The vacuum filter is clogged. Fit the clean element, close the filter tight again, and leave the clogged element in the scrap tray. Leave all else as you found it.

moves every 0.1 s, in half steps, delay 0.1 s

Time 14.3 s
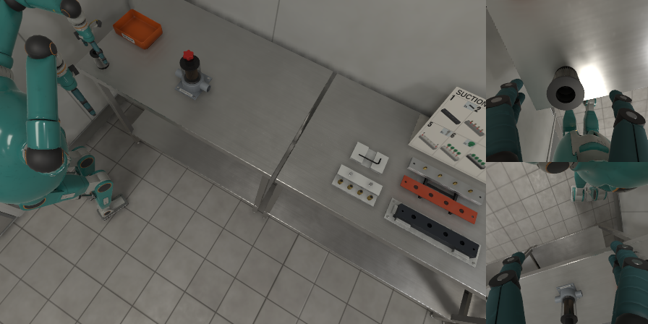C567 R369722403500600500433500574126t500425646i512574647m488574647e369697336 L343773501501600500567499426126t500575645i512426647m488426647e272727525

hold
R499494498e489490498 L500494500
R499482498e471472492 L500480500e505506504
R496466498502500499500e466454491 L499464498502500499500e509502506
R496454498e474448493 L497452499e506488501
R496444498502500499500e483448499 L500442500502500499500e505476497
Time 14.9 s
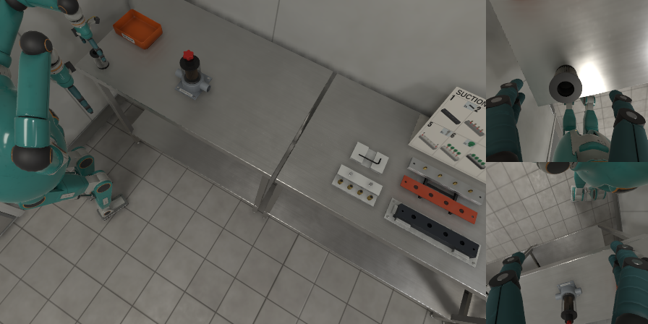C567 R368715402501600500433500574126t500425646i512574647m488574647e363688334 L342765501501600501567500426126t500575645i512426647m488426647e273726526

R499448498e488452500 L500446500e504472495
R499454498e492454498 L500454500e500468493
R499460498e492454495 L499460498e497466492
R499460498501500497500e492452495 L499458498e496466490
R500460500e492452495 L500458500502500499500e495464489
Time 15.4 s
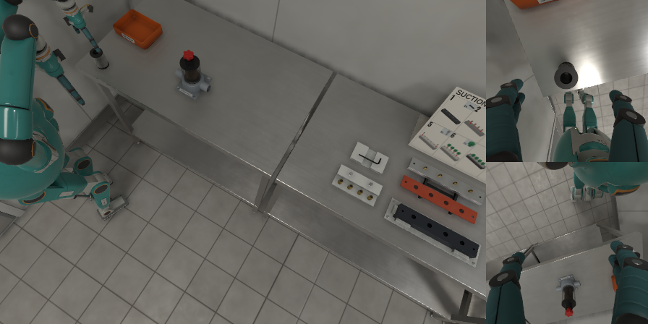C567 R368702401502600501433501574126t500425646i512574647m488574647e360675334 L342751501502600501567500426126t500575645i512426647m488426647e274717523

R500460500500500500500e493452497 L500462500e494464487
R502464503e494454499 L500468500e495468484
R506476506499500503500e497456499 L503480501498500501500e496474483
R507492507e501468502 L504496502497500502500e499488487
R506504506498500501500e505488504 L502508503497500502500e501504494
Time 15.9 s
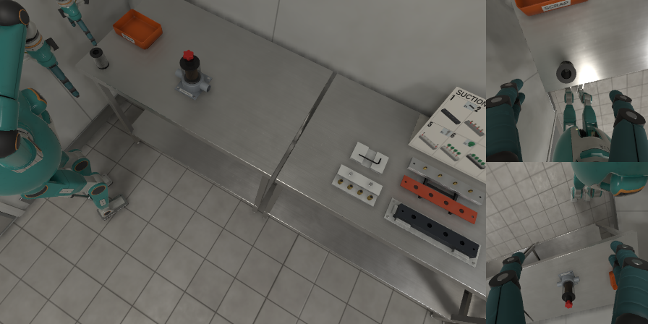C567 R368694402501600500433500574126t500425646i512574647m488574647e359663333 L342744501501600501567499426126t500575645i512426647m488426647e273709519

R504506502498500501500 L501510502
hold
hold
hold
hold
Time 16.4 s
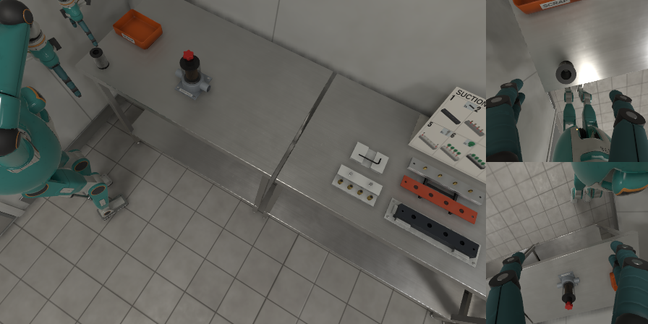C567 R369695402500600499433501574126t500425646i512574647m488574647e359663334 L343745501501600500567499426126t500575645i512426647m488426647e273710519

hold
hold
R500498500
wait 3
R504498495502502499500
R511496488503502498500
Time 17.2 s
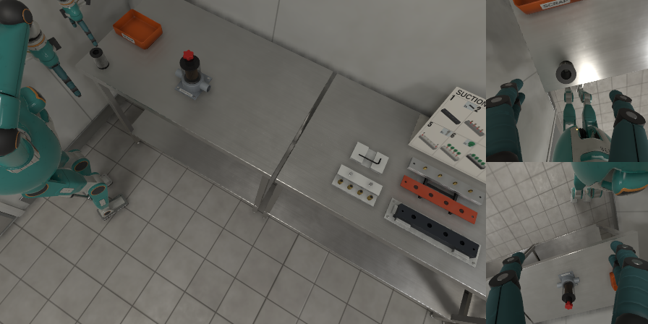C567 R369695403500600500433501574126t500425646i512574647m488574647e359663333 L343745501501600500567499426126t500575645i512426647m488426647e273710519

R522496479506504498500
R531496471508506497500e502514466
R537496462511508495500e501518457
R541498457513508494500e507526451
R548502453514508496500e512532448
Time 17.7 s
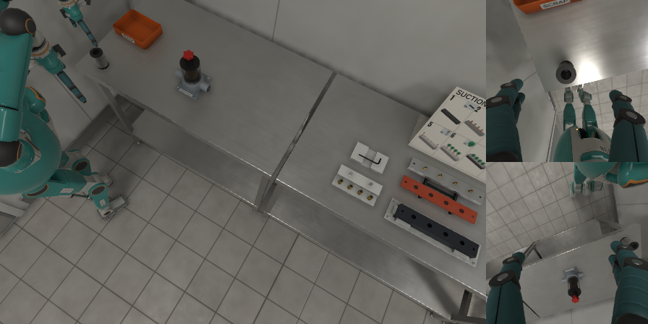C567 R377694395503600508437496578126t500425646i512574647m488574647e361668323 L343745501501600500567499426126t500575645i512426647m488426647e273710520

R553508450514510496500e518540446 L500500500
R556516450515508498500e522546446
R558526454513506499500e527554450
R557534459513504499500e531562456
R554544470514500500500e537570465
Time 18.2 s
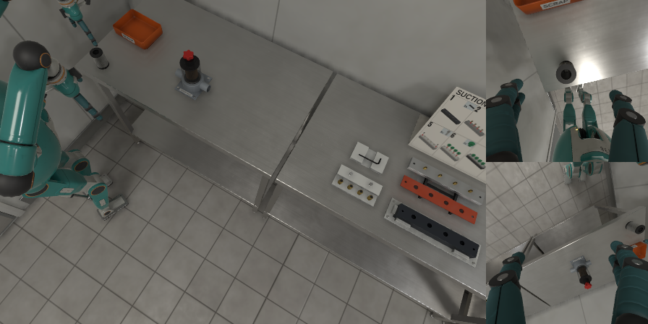C567 R392698383506598521443486581126t500425646i512574647m488574647e368683309 L343745501501600500567499426126t500575645i512426647m488426647e273710519

R554550485513496501500e543574475
R548556501510492501500e549572488
R541560516510488501500e553570504
R531560535507484500500e555568515
R523560552505480497500e557564530
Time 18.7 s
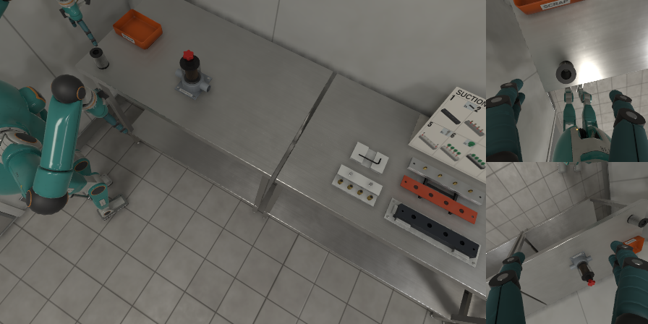C567 R405714382502595532437476574126t500425646i512574647m488574647e382703307 L343745501501600500567499426126t500575645i512426647m488426647e273710519

R513554570506476494500e559560545
R504548578503474493500e555546557
R493540583499472491500e550534563
R484532586500472488500e544524569
R476526586500472488500e537516569
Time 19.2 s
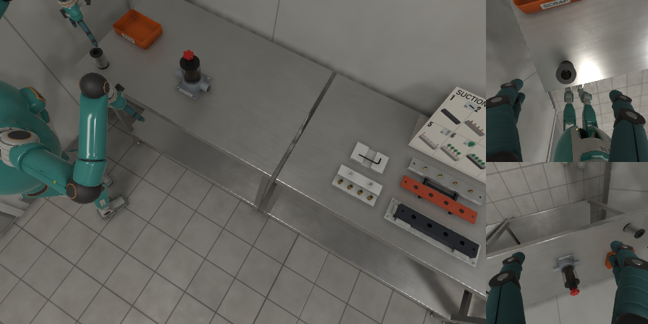C567 R406727403500594534420480556126t500425646i512574647m488574647e397714324 L343745501501600500567499426126t500575645i512426647m488426647e273710519

R470522580499472487500e531508571
R469514574499474484500e524502568
R466510566499476484500e518498562
R468506558499480487500e513494554
R472504549500482488500e508492547
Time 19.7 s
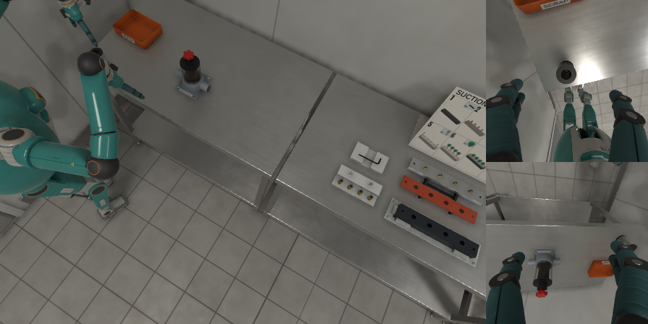C567 R398731424505594533406492535126t500425646i512574647m488574647e403715342 L343745501501600500567499426126t500575645i512426647m488426647e273710519

R474504538501486490500e506494539
R481502526499490491500e504494528
R489500516500492496500e502494518
R495500508
R498502501500500500500
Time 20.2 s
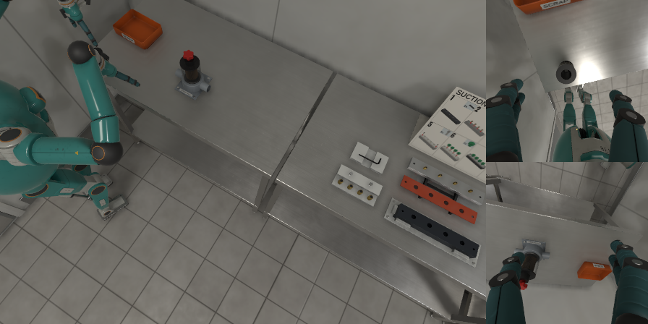C567 R393732432508594533403500524126t500425646i512574647m488574647e404714349 L343745501501600500567499426126t500575645i512426647m488426647e273710520

hold
hold
R500500500
R494500506t500503500i500499500m500499500 L503498501500510500500t500492500i500508500m500509500e501490497
R485500517t500510504i500492503m500492503 L506494498500526500500t500488500i500512500m500512500e500474493
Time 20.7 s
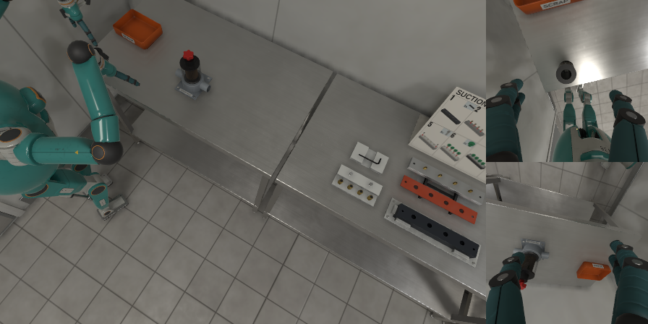C567 R392732432508594533403500525126t500426646i512573647m488573647e404713350 L343745501501600500565499424126t500573646i512428647m488428647e273710519

R473500532t500503500i500497500m500497500 L512490500500546500500t500489500i500511500m500511500e502462489
R463500542t500508502i500493502m500493502 L516486499500566500500t500492500m500501500e508460486
R463500542t500522504i500483504m500483504 L519484500500578500500t500494502i500505501m500506501e515474486
R471498533t500500499i500500499m500500499 L521480499500584500500t500503500i500502500m500503500e522486486
R481500519t500510501i500491501m500491501 L522482498498586501500t500501499i500503499e521482484
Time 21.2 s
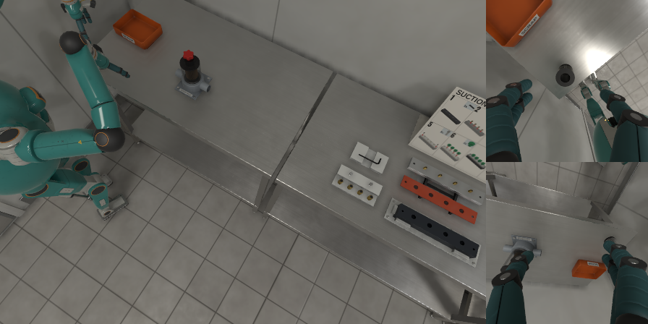C567 R384732442508594533403500525100t500443650i512560650m488560650e404712362 L347741501500600500508500400103t500561647i512441647m488441647e276702516

R491500508t500487495i500509496m500509496 L522482498500586500500t500499498i500501499m500501499e521484484
L523480499502586499500t500495500i500503500m500503500e521488484
L523480499500588500500t500479501i500515501m500516501e517482482
L522484500498588501500t500495501i500504501m500504501e523488483
Rt500498500 L521482499500586500500t500504499i500496499m500496499e520486483
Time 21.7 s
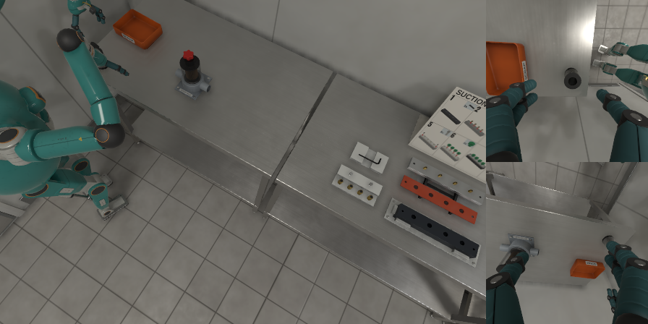C567 R382732443508594533403500525120t500431645i512568647m488568647e404712363 L353736501500600500432499427081t500549647i512450647m488450648e282698511

L521482499499584498500e517482482
L521480499499584498500t500506499e520486483
L517486501500572500500i500498500
L513488499500552500500
L509492499502532499500
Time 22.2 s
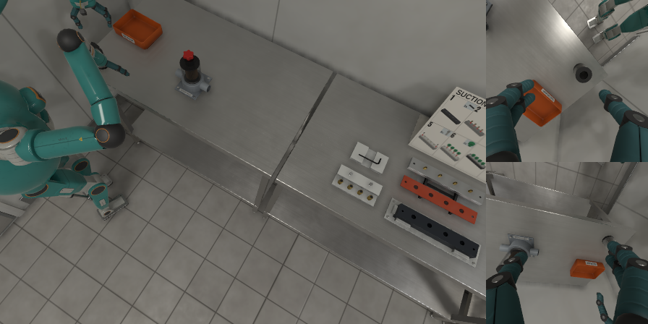C567 R382732443508594533403500525122t500429645i512568646m488568646e404712363 L358731501500600500401500487099t500559646i512442646m488442646e287695507

hold
L500500500500502500500
hold
hold
B501499500
B503496500
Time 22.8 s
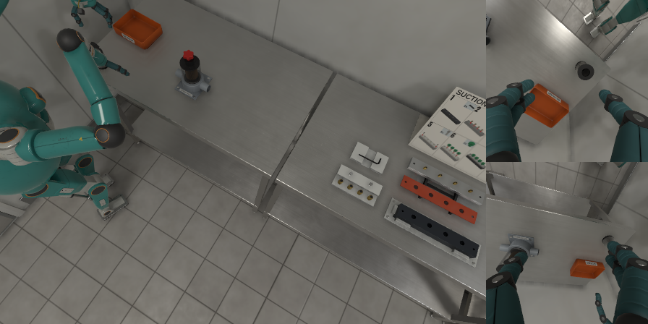C567 R382732443508594533403500525122t500429645i512568646m488568646e404712363 L359731501500600500400500493100t500559646i512442647m488442646e288695507

B506492499
B509488499
B512484499
B515480499
B517477498
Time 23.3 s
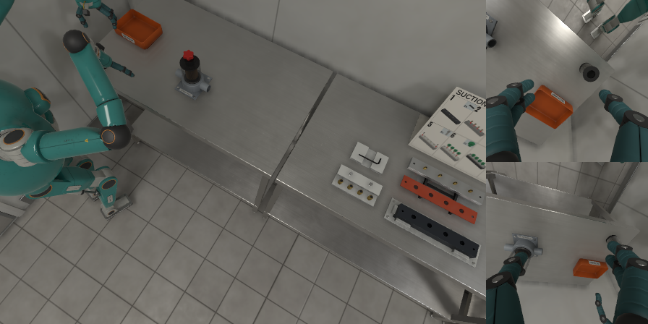C567 R390732441508594533403500525122t500429645i512568646m488568646e413712361 L366731499500600500400500493100t500559646i512442647m488442646e297695505

B519474498
B522471498
B524468498
B525466498
B526464498
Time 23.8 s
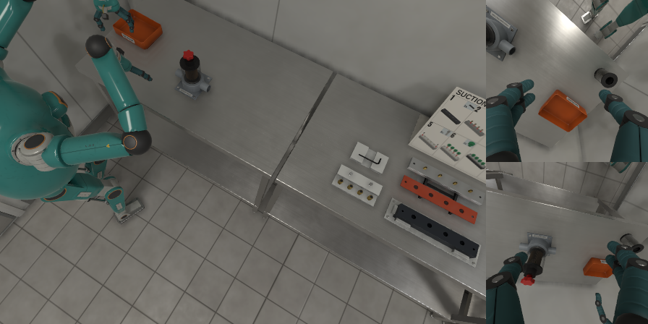C567 R410732437509594533403500526122t500429645i512568646m488568646e433712356 L387731495500600500400500493100t500559646i512442647m488442646e318695501

B527464497
B528463497
B528462497
B528463498
B528463498
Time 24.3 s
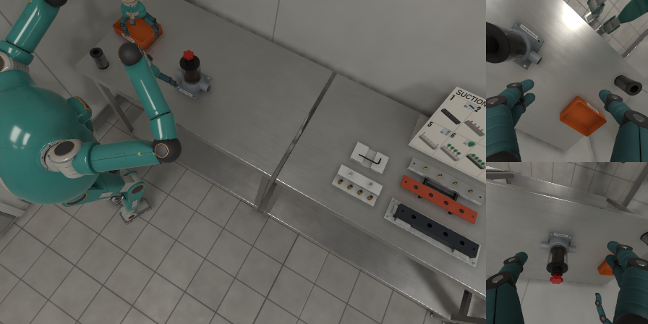C567 R435732430509594533404500527122t500429645i512568646m488568646e458712349 L413731488500600500400500495100t500559646i512442647m488442646e344695496

B527464497
B525466497
B524468498
B522470498
B521472498
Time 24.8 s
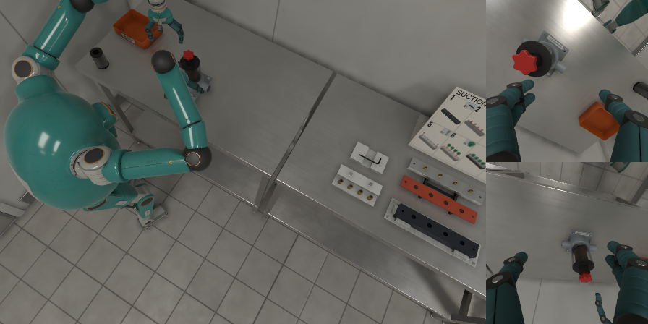C567 R459732424509594533404500527122t500429645i512568646m488568646e480712343 L437731483500600500400500495100t500559646i512442647m488442646e368695490

B518476498
B516479499
B513483499
B510487499
B507491499
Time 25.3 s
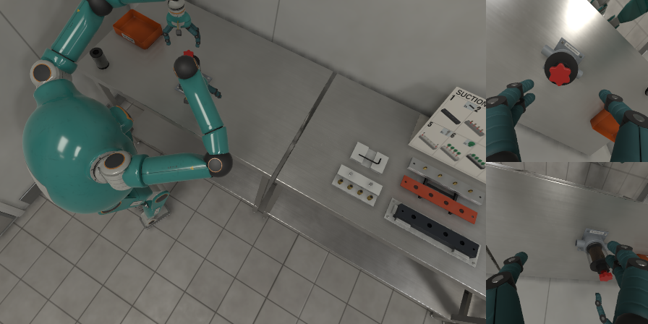C567 R474732420509594533404500528122t500429645i512568646m488568646e493712339 L452731479500600500400500496100t500559646i512442647m488442646e382695487

B504494500
hold
hold
hold
hold
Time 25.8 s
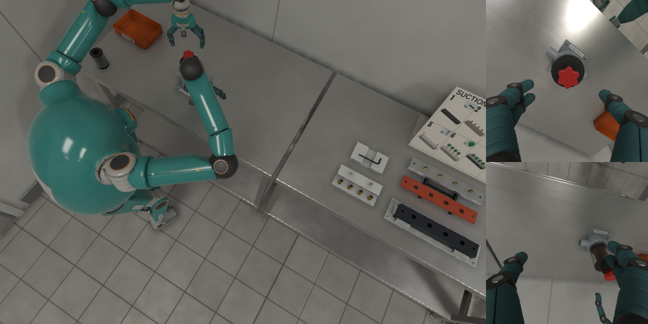C567 R476732419509594533404500528122t500429645i512568646m488568646e495712339 L454731478500600500400500496100t500559646i512442647m488442646e383695487

hold
L500510496500506500500t500496500i500503500m500503500
L497522492500510500500t500488500i500511500m500512500
L499540491500514500500t500488500i500512500m500513500
L500552493500516500500i500512500m500513500
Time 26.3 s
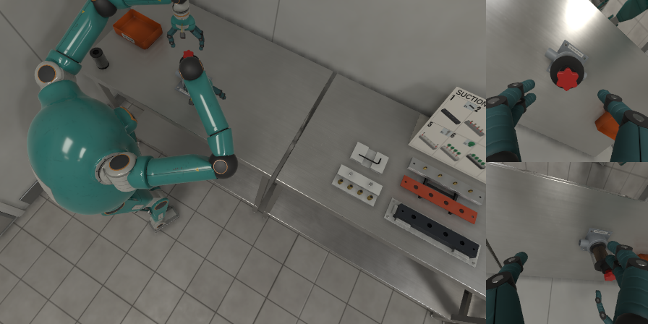C567 R476732419509594533404500528122t500429645i512568646m488568646e495712339 L454735477500600500400500501086t500551646i512449647m488449646e383698488

L500548496500514500500t500496500i500512500m500513500
L499534498500508500500t500497500i500512500m500512500
L500518500t500495500i500512500m500512500
L500506500t500492500i500512500m500512500
Lt500490500i500512500m500511500
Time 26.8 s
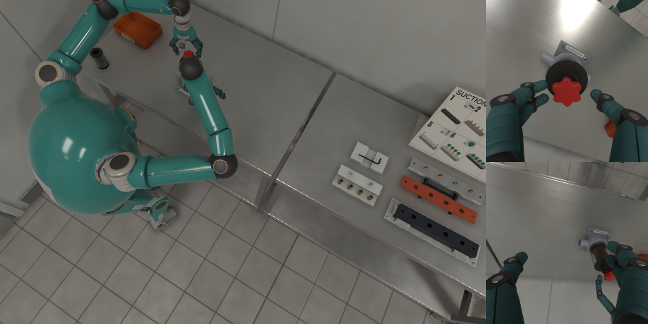C567 R476732419509594533404500528122t500429645i512568646m488568646e495712339 L454744476500600501400500510060t500543646i512466647m488467646e383702490

Lt500488500i500505500m500505500
Lt500488500i500501500m500501500
Lt500495500i500501500m500501500
Lt500494498i500508498m500508498
Lt500482493i500519494m500518494
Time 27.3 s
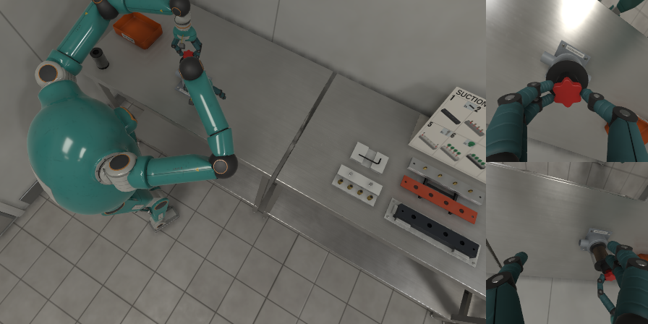C567 R476732419509594533404500528122t500429645i512568646m488568646e495712339 L454744476500600501400500510040t500530646i512472647m488473647e383702490

Lt500470487i500528490m500527490
Lt500469486i500528489m500527489
Lt500467485i500530489m500529489
hold
Lt500468486
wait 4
L498498501500496500500
L498498501500472500500
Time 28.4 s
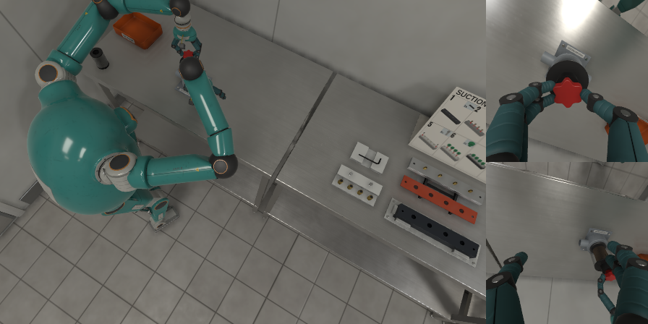C567 R476732419509594533404500528122t500429645i512568646m488568646e495712339 L454744476500600500400500509036t500528645i512475646m488476646e382702491

L498498501500442500500
L498498501500414500500
L500498500500396500500
L499498498501390502500e498484494
L499498498500390500500
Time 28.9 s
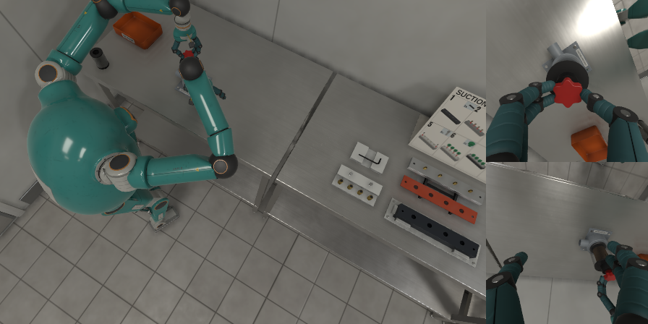C567 R476732419509594533404500528122t500429645i512568646m488568646e495712339 L454744476500600500418500442036t500528645i512475646m488476646e382700490

L499498498500390500500
L499498498500390500500
L499498498500390500500e497478492
L501498497500390500500
L501498497500388500500
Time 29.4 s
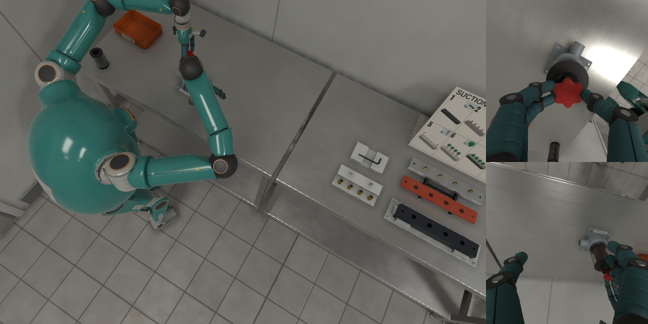C567 R476732420510594533404500528122t500429645i512568646m488568646e495712339 L454744476500600500509500400036t500528645i512475646m488476646e381695489

L501498497500390500500
L502498499501390502500
L502498499500390500500
L502498499502390499500
L502498499502390499500e496478490
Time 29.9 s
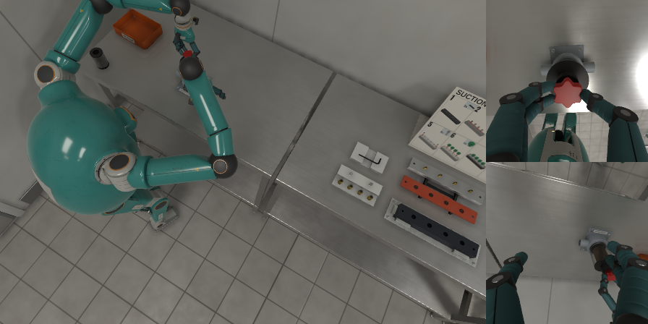C567 R476732419509594533404500528122t500429645i512568646m488568646e495712339 L454744476500600500591500458036t500528644i512475646m488475646e380692487

L502498499500390500500
L502498499500390500500
L503498501501390502500
L503498501501390502500
L503498501503388501500e499480487
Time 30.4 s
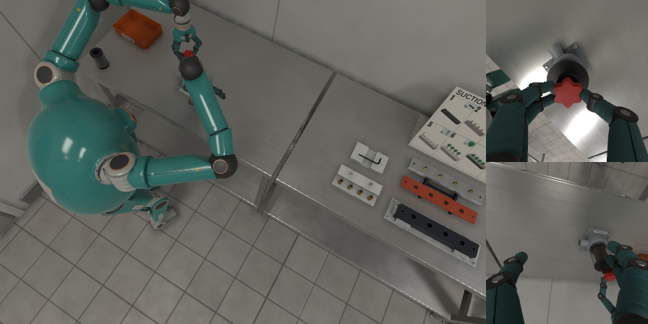C567 R476732419509594533404500528122t500429645i512568646m488568646e495712339 L454744476500600500582500557036t500528644i512474646m488475646e380688485

L502500499502390499500
L500500500502390499500
L501500502500390500500
L501500502501390502500e503478482
L500500500501390502500
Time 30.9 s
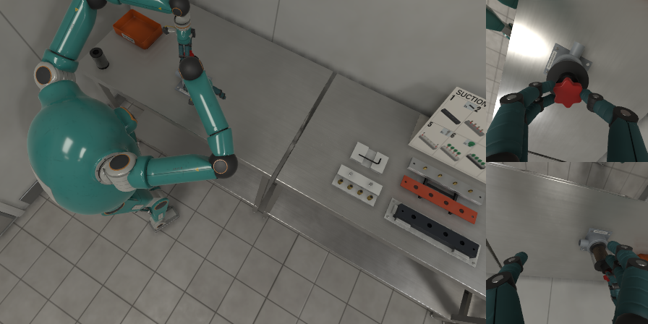C567 R476732419509594533404500528122t500429645i512568646m488568646e495712339 L454744476500600500492500600036t500528645i512475646m488476646e380682481

L500500500502390499500
L500500500502388499500
L500500500501390502500
L500500500501394502500
L499500498501418502500e506472468
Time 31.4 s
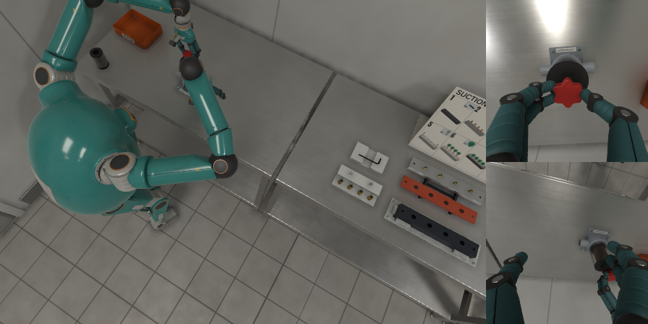C567 R476732419509594533404500528122t500429645i512568646m488568646e495712339 L454744476500600500410500543036t500528645i512475646m488476646e380677477

L498502497500442500500e512452440
L498502497500454500500e516444417
L499500498501472502500
L499500498501490502500e507490477
hold
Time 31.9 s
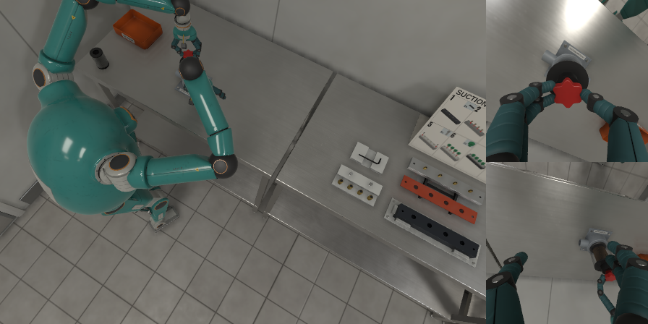C567 R476732419509594533404500528122t500429645i512568646m488568646e495712339 L454744476500600501400500499036t500528645i512475646m488476646e383668463

hold
Lt500474490i500524491m500524492
Lt500490498i500510498m500509498
Lt500501500i500499500m500499500
Lt500502500i500498500m500498500
Lt500503500i500497500m500497500
Lt500503500i500497500m500497500
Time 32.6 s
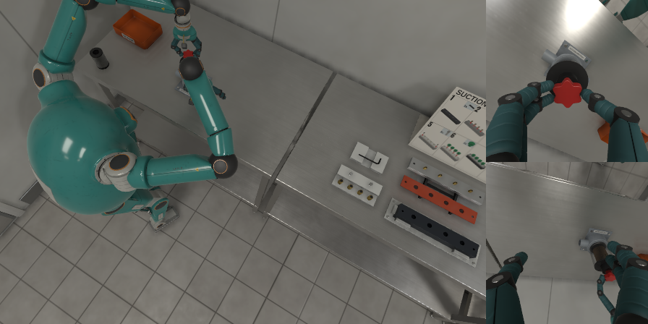C567 R476732419509594533404500528122t500429645i512568646m488568646e495712339 L454744476500600501400500499042t500531645i512472647m488473647e383668463

Lt500506500i500492500m500492500
Lt500504500i500494500
Lm500495500
hold
L500500500500504500500
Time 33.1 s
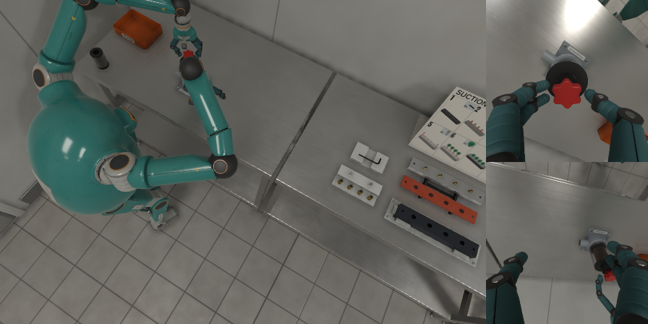C567 R476732419509594533404500528122t500429645i512568646m488568646e495712339 L454744476500600501400500499053t500536645i512465647m488465647e383668463

L500500500500526500500
L500500500498556501500e489516531
L500500500498582501500
L499500503499600498500
L500498500499608498500
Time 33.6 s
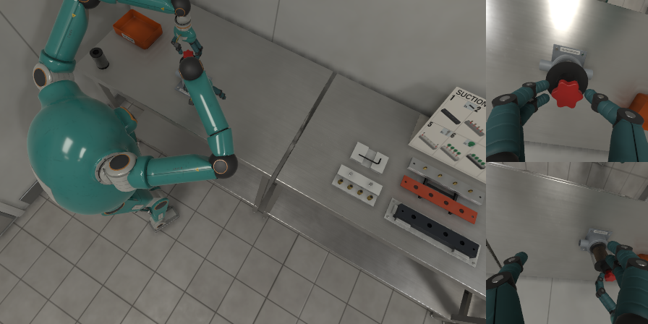C567 R476732420509594533404500528122t500429645i512568646m488568646e495712339 L454744476500600500417500555053t500536645i512465647m488465647e381671470

L500500500500610500500
L501500502500610500500
L500500500498610501500
L500500500498610501500
L500500500499610498500
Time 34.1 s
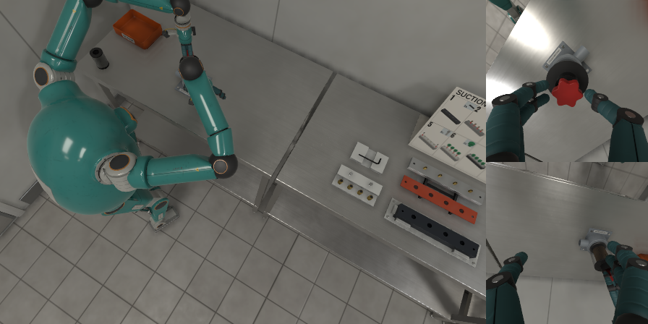C567 R476732419509594533404500528122t500429645i512568646m488568646e495712339 L454744476500600500506500600053t500536645i512465647m488465647e380677477

L500500500499610498500e499516517
L500500500500610500500
L500500500500610500500
L500502500498610501500
L500500500498610501500e502516511
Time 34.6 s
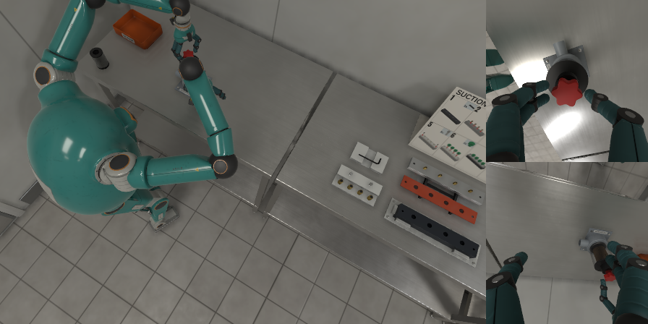C567 R476732419509594533404500528122t500429645i512568646m488568646e495712339 L454744476500600500589500545053t500536645i512465647m488465647e380683482

L500500500500610500500
L500500500499608498500
L500502500498610501500
L500500500500610500500
L500500500500610500500e498512508
